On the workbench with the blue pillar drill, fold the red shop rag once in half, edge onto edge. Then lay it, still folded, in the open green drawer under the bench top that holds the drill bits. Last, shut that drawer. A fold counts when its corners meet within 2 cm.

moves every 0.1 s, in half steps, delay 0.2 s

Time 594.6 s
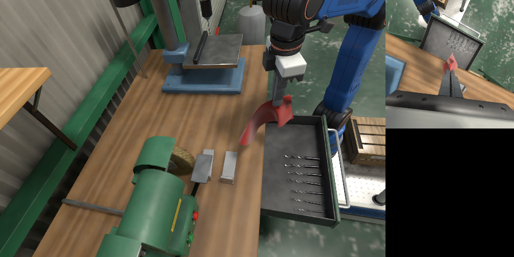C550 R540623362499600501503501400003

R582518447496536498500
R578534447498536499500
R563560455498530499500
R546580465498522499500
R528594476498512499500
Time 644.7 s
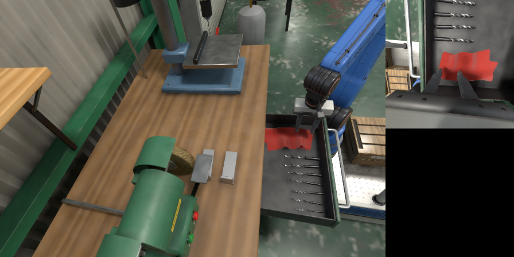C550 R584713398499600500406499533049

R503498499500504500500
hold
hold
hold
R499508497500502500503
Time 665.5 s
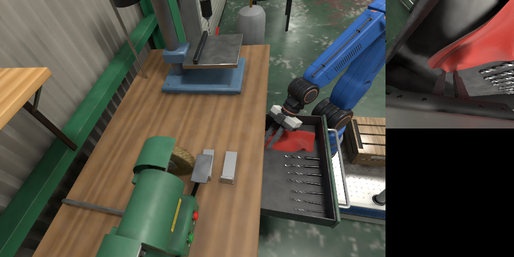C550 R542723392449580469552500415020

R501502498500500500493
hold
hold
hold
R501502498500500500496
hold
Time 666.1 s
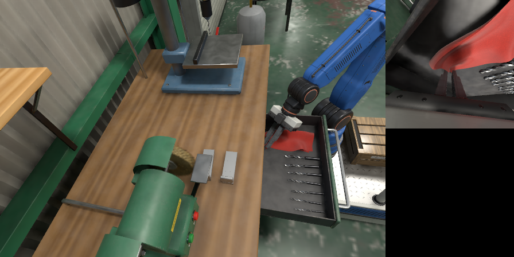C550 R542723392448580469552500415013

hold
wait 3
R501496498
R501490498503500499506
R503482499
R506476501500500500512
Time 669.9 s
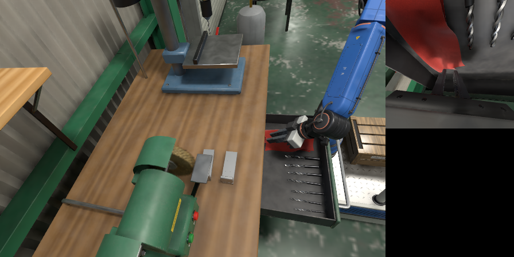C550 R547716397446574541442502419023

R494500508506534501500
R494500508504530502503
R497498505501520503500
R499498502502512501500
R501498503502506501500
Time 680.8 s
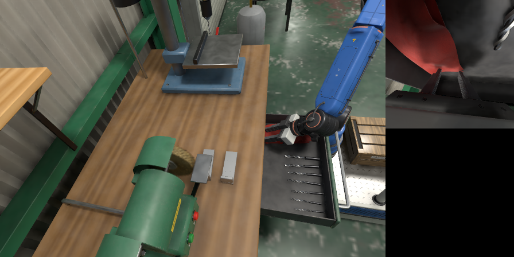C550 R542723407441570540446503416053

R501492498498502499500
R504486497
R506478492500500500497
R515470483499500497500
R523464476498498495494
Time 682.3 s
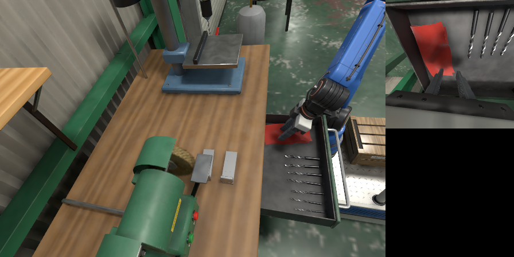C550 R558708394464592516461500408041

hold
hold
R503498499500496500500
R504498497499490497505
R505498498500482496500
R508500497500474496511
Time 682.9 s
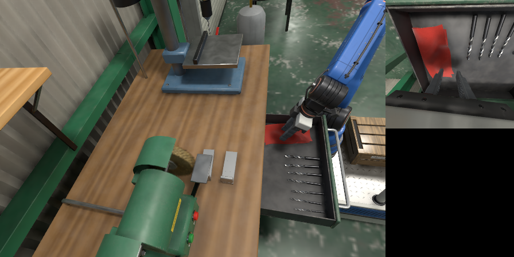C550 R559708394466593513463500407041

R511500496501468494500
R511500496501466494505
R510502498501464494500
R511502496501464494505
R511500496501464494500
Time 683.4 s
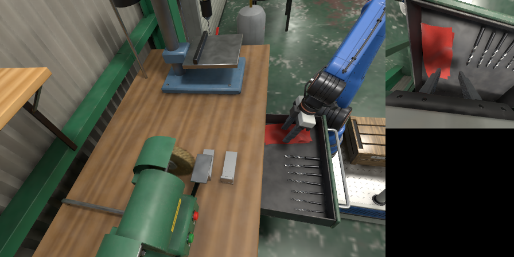C550 R561708393469595505487501401057

R513500497501464494506
R513500497502464492500
R511502496502464492505
R511502496501464494500
R511504496503464495505
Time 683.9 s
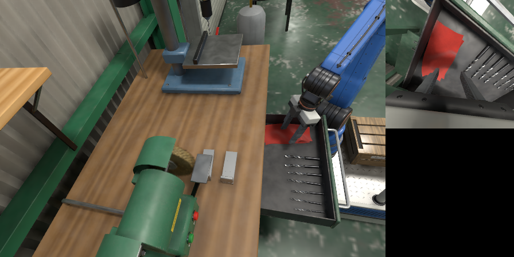C550 R564709393475597496521502402068

R511504496503464495500
R511506496503464495505
R513504497504464496500
R513506496505466494505
R512506495505466494500
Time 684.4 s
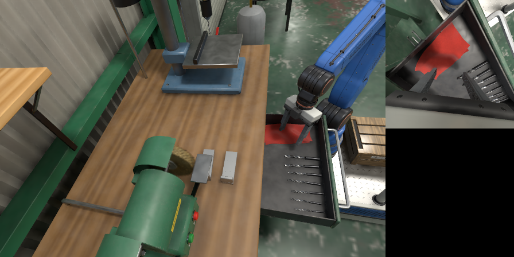C550 R567711392482598490553501415083

R511508496506464496505
R512508495506464496500
R512508495506464496505
R511508496506464496500
R511508496504466496504
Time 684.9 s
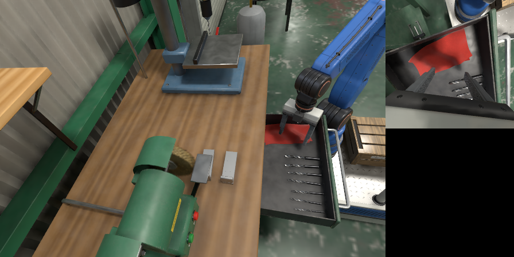C550 R570714391490599491578502438093

R509506496504468496500
R509506496505472498500
R506504496503482499500
R505500498501490498500
R503498499501494498500
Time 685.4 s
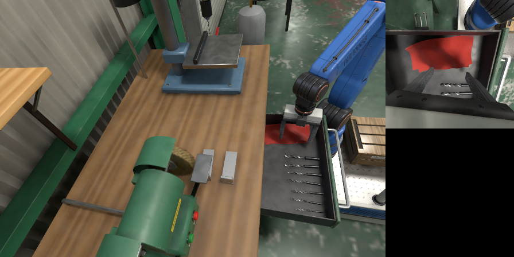C550 R572716390495600493594502465102

hold
R501498498
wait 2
R503500499502498501500
R504504502
R504506502500496500500
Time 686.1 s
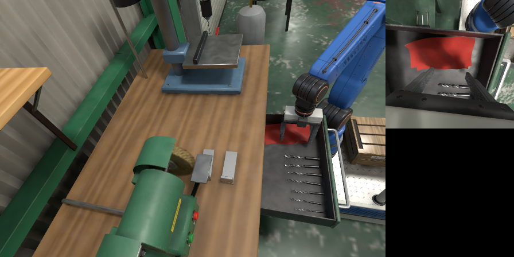C550 R573717390497600494595501470102

R504508502500496500500
R505508503500496500500
R505506503500496500500
R504506502
R503508499500498500500
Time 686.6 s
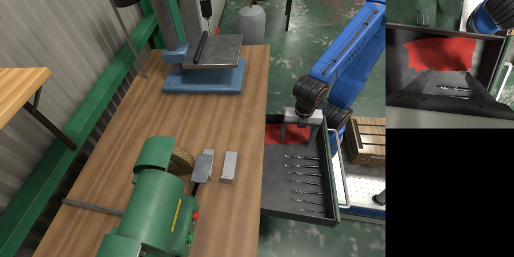C550 R573719391497600494596501473102

R503508499
R503508499502498501500
R502506501
R502506501
R501506498
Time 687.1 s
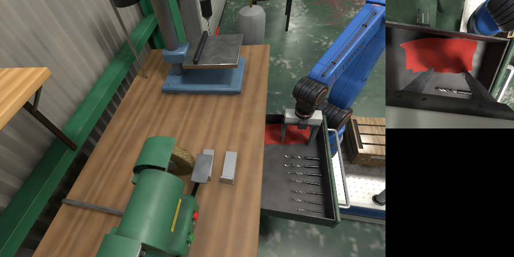C550 R574722392497600494597502476102

R501508498
R501508498
R501506498
R501498498
hold
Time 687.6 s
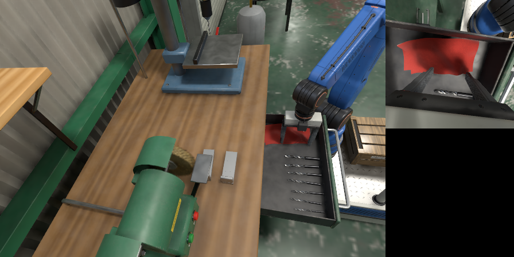C550 R574724392497600494597502476102

hold
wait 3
R501500498499500502500
R501502498
hold
hold
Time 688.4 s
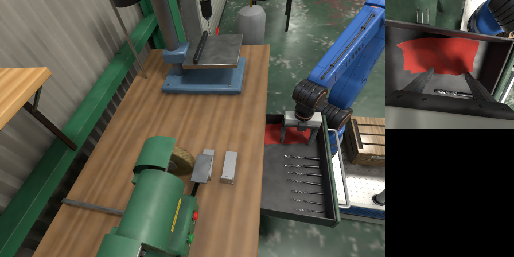C550 R574724392497600494597502476102

R500502500500500500500
R500504500499500497500
hold
hold
hold
R501496498
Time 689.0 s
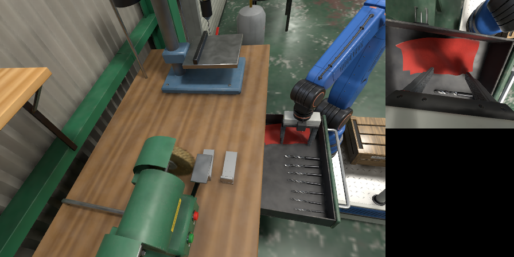C550 R574724392499600494597500476102

R503488499501500503500
R504486497500502504500
R504488496501504503500
R504494496501502503500
R502502496
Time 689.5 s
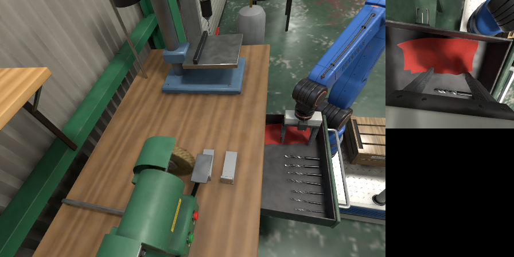C550 R574723392497600494597501475102

R501506498
R500508500
R502506501
R503504499
R501504498
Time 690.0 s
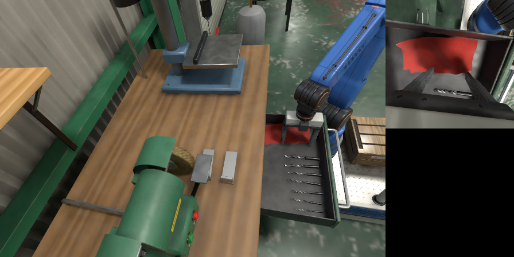C550 R574724391496600494597503475102

hold
hold
R501496498500500500500
hold
R501498498
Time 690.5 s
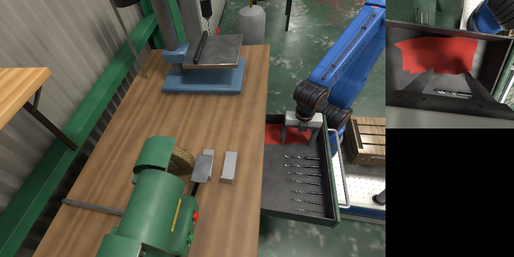C550 R575724391497600494597502475102

hold
hold
R503500499500500500505
R502504501499500502508
R500504500
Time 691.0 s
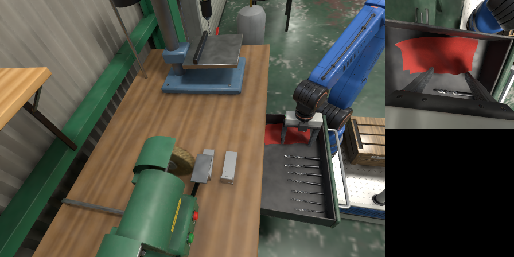C550 R575724391497600494597501475102

R497504501502500501512
hold
R497504501501500503503
R496502500
R496504500
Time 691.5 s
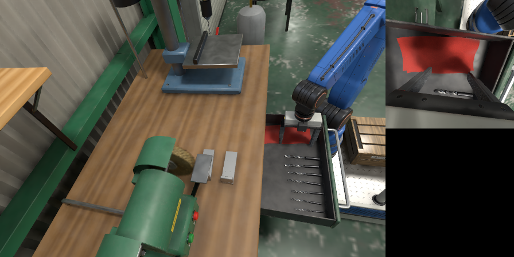C550 R574725391497600494597501475117

R496504500
hold
R497502501
hold
hold
hold
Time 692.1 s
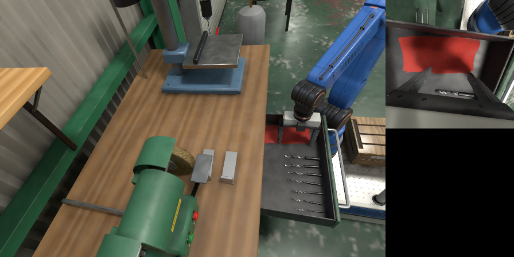C550 R573725391497600494597501475117

R501496498500500500500
hold
hold
hold
hold
R500498500500500500504
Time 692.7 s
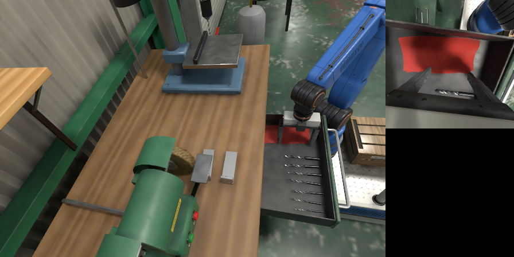C550 R573724391497600494597501475117

hold
hold
hold
R501498498502500501504
R498502499
R497504501
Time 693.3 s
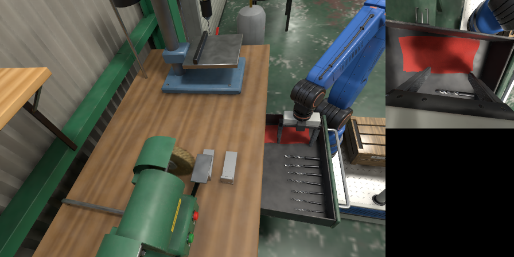C550 R573724392497600494597501475121

R496504500499500502500
R496502500
hold
hold
hold
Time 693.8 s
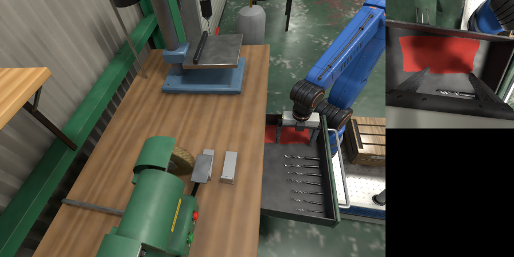C550 R572725392497600494597501475125

R500498500
R500490500
R501480498
R501472498502502501497
R503476499500506500500
R503480499500512500491
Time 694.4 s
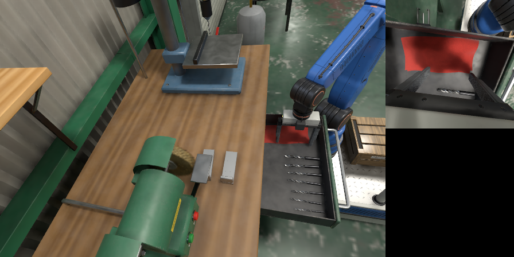C550 R572722392497600494597502474125

R504476497499520502500
R506470496499528502490
R508464497500532500500
R510464498501536498492
R511464496501538498500
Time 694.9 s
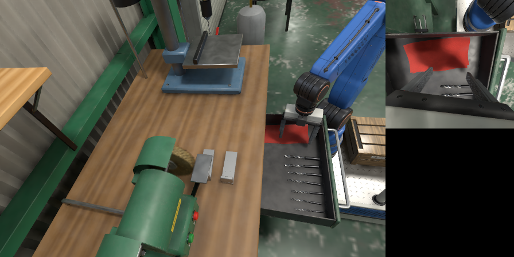C550 R573716392495600494591502458107

R512466495500536500492
R513470496500536500500
R513470496499536497491
R513472496499536497500
R513474496501536498491
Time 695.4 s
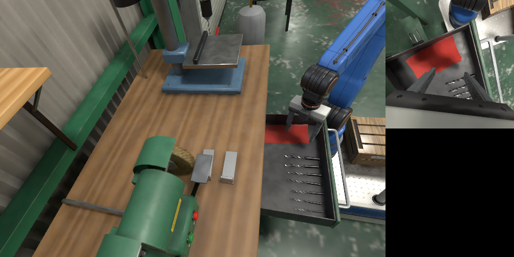C550 R576707391494600496571502429082

R516476495501536498500
R517478493499536497492
R519478494499536497500
R518478496499536497491
R518478496499538497500
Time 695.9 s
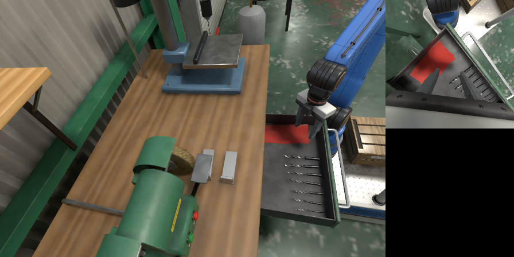C550 R579701390495600498542500409065

R517478493502538496491
R517478493502536496500
R517478493499536497491
R518476496499536497500
R516478495499534497494
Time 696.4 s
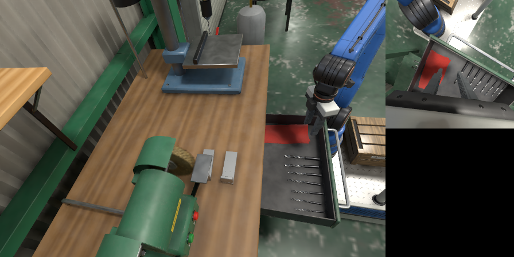C550 R584696389497600500509500400038

R516482495501532498500
R513484496501528498500
R509488496499518497500
R506492496499508497500
R504494497500504500500
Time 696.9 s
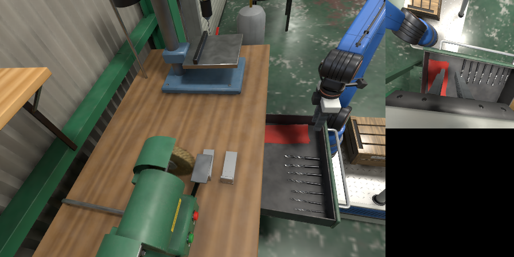C550 R588691388499600500479500402032

R504494497500504500497
hold
R501498498
hold
hold
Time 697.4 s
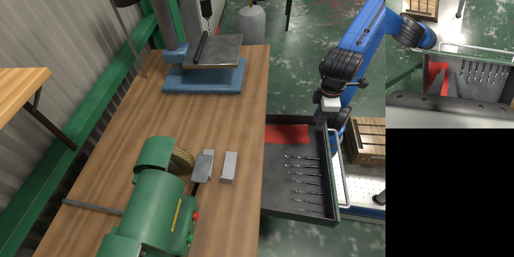C550 R588690388499600500475500403032

hold
hold
R516500486
R532504471
R548508457
R562510444
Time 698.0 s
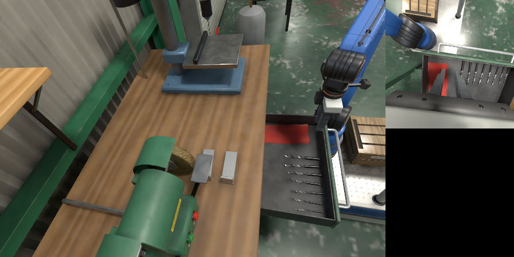C550 R589691387499600500476500403029

R573512434
R578516429
R578526429
R575540435
R554562451
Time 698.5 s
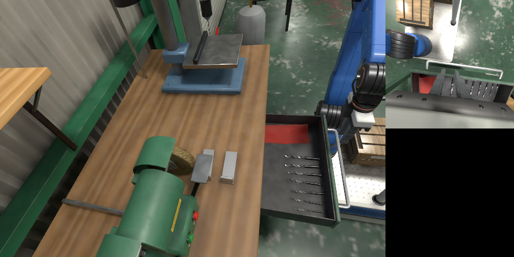C550 R608695371498600501476500403029

R529580474
R507582490
R492572498
R475544505
R463516511
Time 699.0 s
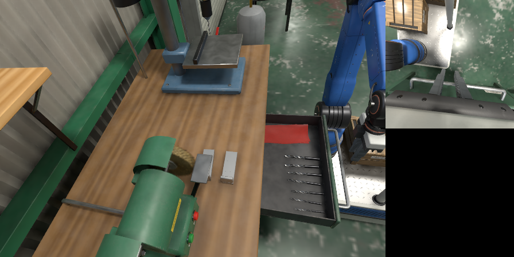C550 R617714363499600501476501403029

R453502514501500503500
R441500515503500508500
R421500519504500515500
R409500522505500521500
R403500525506500523500
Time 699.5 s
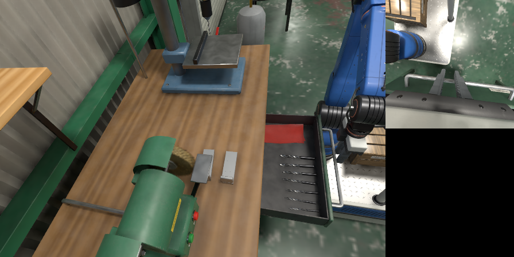C550 R604718366496600501476500403029

R403500525506500523500
R402500527506500523500
R400500526508500524500
R401500524508500524500
R403498525506500523500
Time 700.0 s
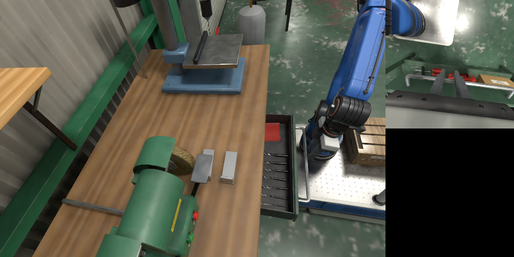C550 R578719373477597506476500403029

R403498525505500525500
R403496523505500525500
R416496521505500521500
R431496517504500518500
R452496512504500513500
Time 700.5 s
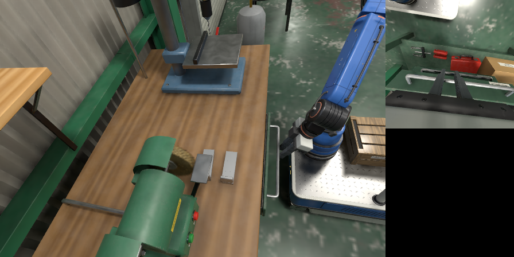C550 R551719379458590511476500403029

R472496506503500508500
R488496501
hold
hold
hold
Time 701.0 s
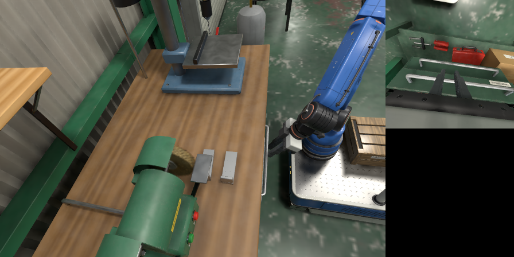C550 R542719381452587512476501403029

R498496499499500502500
R496496500
R496496500
R496496500
R496496500
R496496500
R496496500
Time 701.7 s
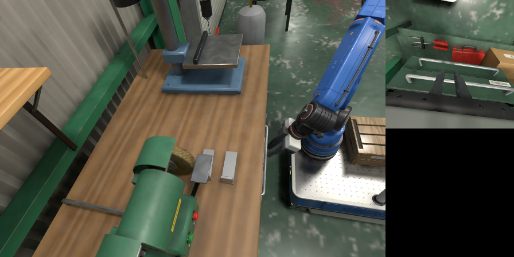C550 R541719382451586512476500403029

hold
R496496500
hold
R496496500
R496496500
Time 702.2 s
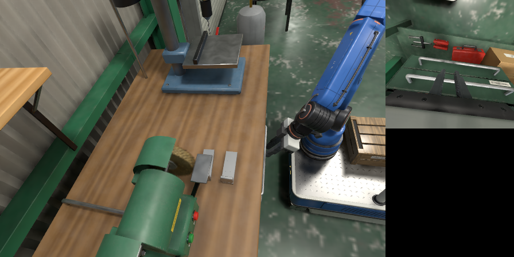C550 R540719382451586512476500403029

R496496500
R496494500
hold
R501496498
hold
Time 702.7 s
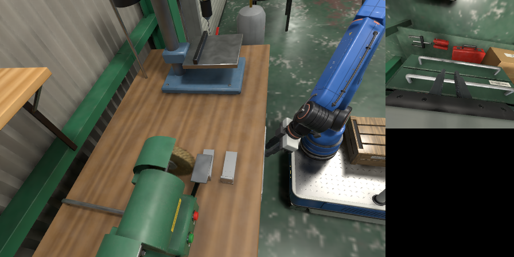C550 R539719382452587512476500403029

hold
hold
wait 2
R518488496499500502507
R537478489500500500521
R555464483499500497500
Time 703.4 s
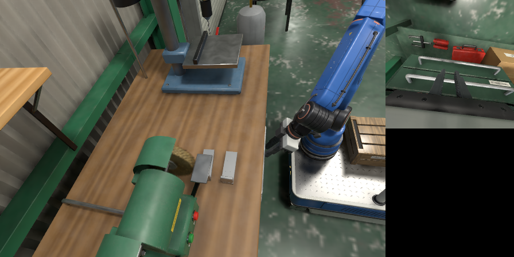C550 R539719382451586512476500403029

R567450478498502495536
R566432475496502489500
R558420473496500482523
R547412472494500477500
R543410472495500475509
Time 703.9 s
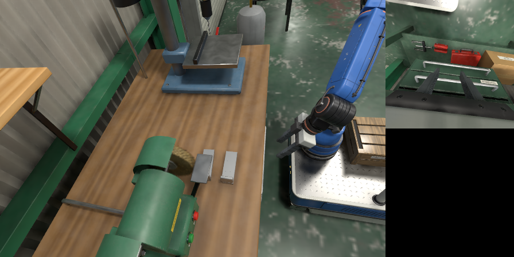C550 R553709378454588511475499403065

R537420476495500478500
R528434480496500482500
R518456487497500487500
R511474492
R506488496499500497500
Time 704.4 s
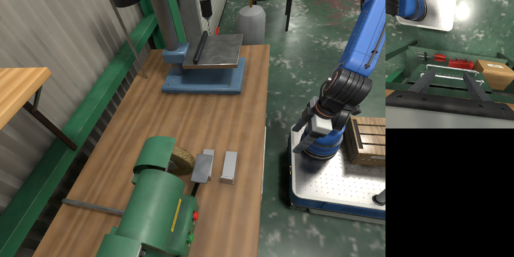C550 R563687371472596507475499403088

R503494499498500499503
R501496498500500500500
hold
hold
R502498501
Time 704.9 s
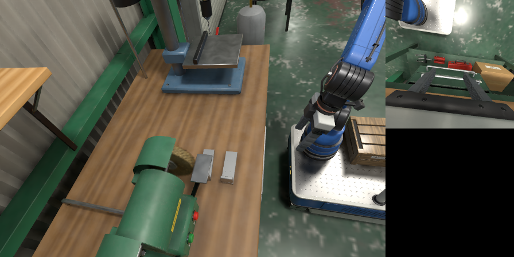C550 R565684371474596506476499403088

hold
hold
hold
hold
hold
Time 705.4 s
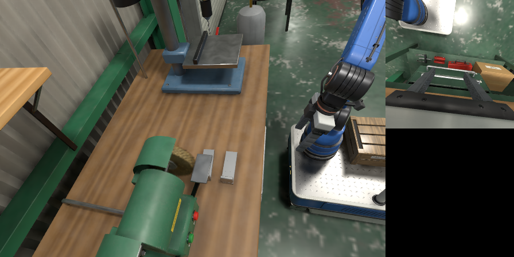C550 R565684371474596506476499403091

hold
hold
hold
hold
hold
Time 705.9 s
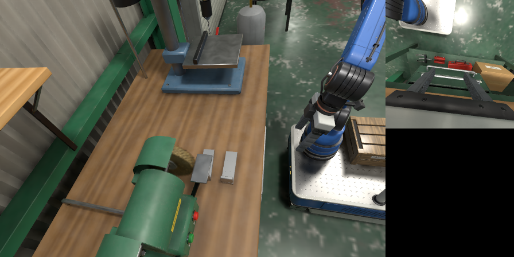C550 R565684371474596506476499403091

done
